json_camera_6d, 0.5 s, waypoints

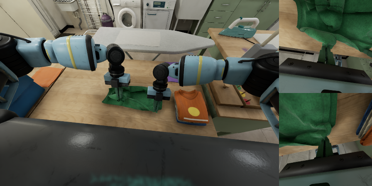R 90 86 513, -6 88 47, 99 10 -6, 4. L -106 12 496, -4 80 59, 99 12 -10, 4. Base. Head 6 57. Camera 1330, 0 -54 -84
{"right": {"position": [0.090, 0.086, 0.513], "rotation": [0.102, -0.466, 0.879, 0.993, 0.100, -0.062], "gripper": 0.004}, "left": {"position": [-0.106, 0.012, 0.496], "rotation": [0.155, -0.582, 0.798, 0.987, 0.122, -0.103], "gripper": 0.004}, "base": [0.000, 0.000, 0.000], "head": [0.099, 1.001]}

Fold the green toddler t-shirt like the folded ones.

{"right": {"position": [0.087, 0.106, 0.504], "rotation": [0.112, -0.571, 0.813, 0.993, 0.096, -0.069], "gripper": 0.004}, "left": {"position": [-0.112, 0.052, 0.471], "rotation": [0.098, -0.677, 0.730, 0.995, 0.088, -0.052], "gripper": 0.004}, "base": [0.001, 0.000, 0.000], "head": [0.099, 1.000]}
